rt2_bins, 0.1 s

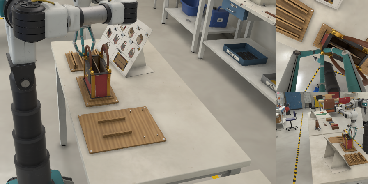R 338 229 158, 1 -7 -100, -17 -98 7, 12, tips 0 -11 198, 13 5 199, -9 6 198. Base. Camera -138 -1256 909, 41 75 -53, 90 -43 8

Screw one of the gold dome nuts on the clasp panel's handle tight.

0 128 128 128 128 128 128 255 128 128 128 128 128 128 128 128 128 128 128 128
